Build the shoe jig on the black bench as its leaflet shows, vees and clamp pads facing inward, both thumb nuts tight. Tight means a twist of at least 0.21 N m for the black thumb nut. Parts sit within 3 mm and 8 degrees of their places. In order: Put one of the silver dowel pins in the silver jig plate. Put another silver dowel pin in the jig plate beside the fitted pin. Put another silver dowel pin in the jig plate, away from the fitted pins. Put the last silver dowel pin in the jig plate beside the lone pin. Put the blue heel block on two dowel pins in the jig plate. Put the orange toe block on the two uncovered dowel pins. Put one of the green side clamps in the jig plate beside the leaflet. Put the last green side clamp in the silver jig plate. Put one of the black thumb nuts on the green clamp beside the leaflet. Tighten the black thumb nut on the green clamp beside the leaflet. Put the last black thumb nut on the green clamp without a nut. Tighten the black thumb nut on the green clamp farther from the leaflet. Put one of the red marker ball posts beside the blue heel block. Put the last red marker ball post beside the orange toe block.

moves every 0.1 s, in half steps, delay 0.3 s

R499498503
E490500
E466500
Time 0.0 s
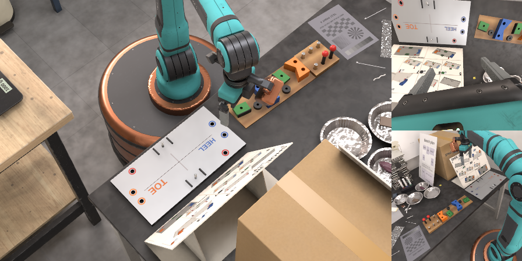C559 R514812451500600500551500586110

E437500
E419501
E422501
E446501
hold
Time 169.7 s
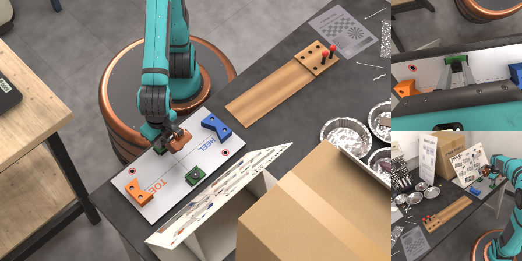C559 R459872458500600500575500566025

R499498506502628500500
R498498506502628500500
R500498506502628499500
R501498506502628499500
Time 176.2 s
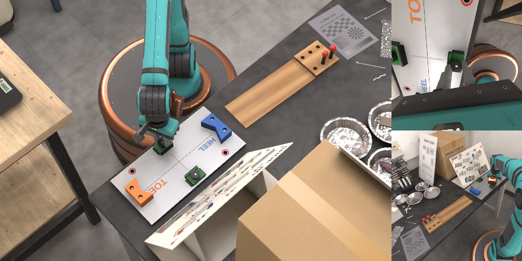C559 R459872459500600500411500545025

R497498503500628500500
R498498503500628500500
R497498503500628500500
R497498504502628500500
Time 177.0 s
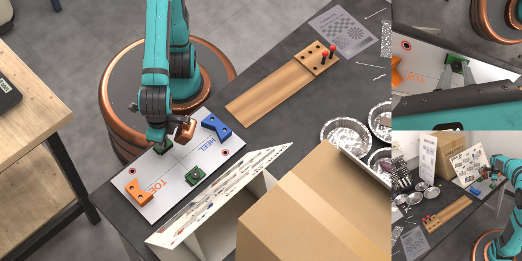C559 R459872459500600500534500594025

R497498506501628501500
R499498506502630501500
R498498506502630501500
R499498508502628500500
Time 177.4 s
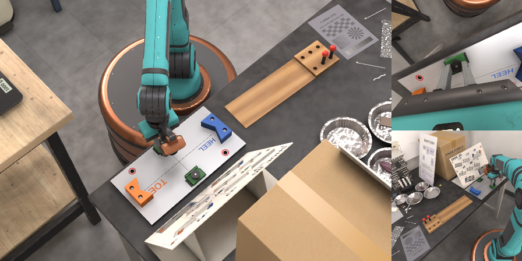C559 R459872458500600500591500542025

R498498506502628500500
R500498506502628499500
R501498506502628499500
R500498507502628499500
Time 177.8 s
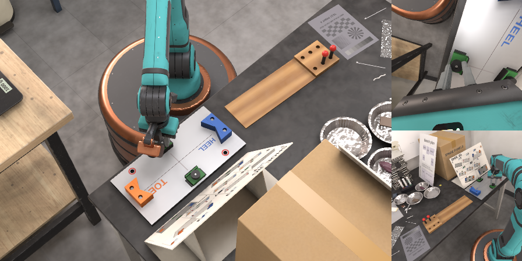C559 R458872458500600499594500465025

R500498506501628499500
R501498505501628498500
R502498505501628498500
R501498504500628498500
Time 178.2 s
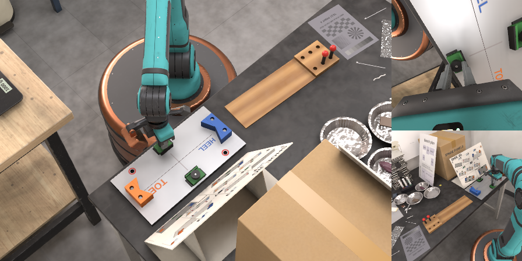C559 R458872458500600500542500409025

R502498504500628498500
R501498504499628498500
R502498504500628500500
R502498503500620500500
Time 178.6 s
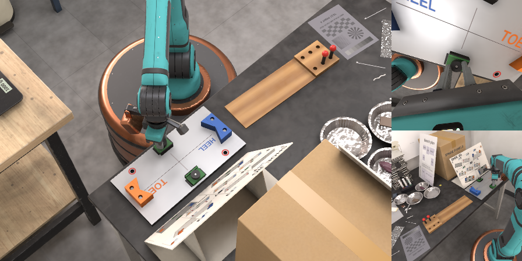C559 R458872459500600500465500406025

R500498503500584500500
R501498503
R501498503500514500500
hold
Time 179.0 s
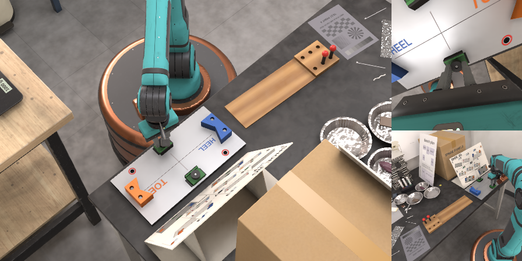C559 R458872459500600500410500456025

hold
hold
R501498503500498500514
R501498503500498500511
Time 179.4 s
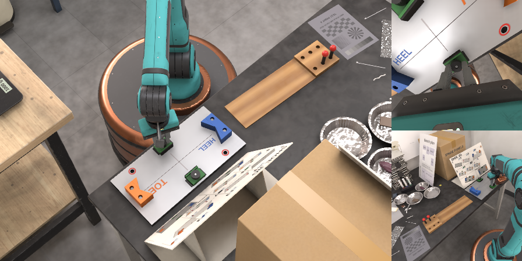C559 R458872459500600500406500466025

R499498502
hold
R499498502498494499500
R499498502499456497500
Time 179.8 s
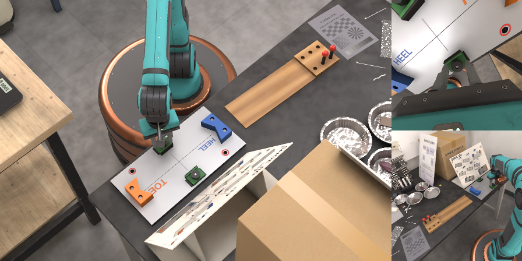C559 R459872459500600500406500466036

R499498502501414498500
R499498502500384500500
R499498502500376500500
R499496504499374501500
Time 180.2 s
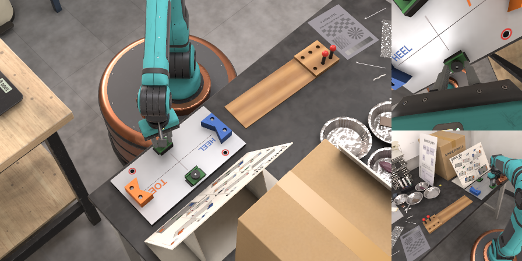C559 R459873459500600500412500453036

R500496503500372500500
R499496503498372501500
R500498502500372498500
R500498502498372498500
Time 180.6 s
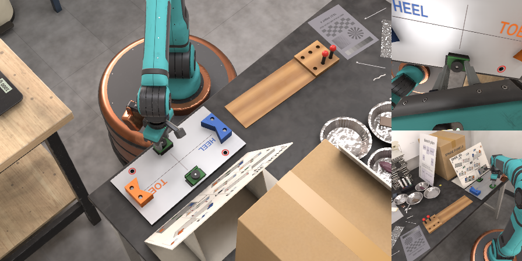C559 R458873459500600501468501405036

R500498502500372500500
R499498502498372499500
R498498503500372500500
R499498504499372499500
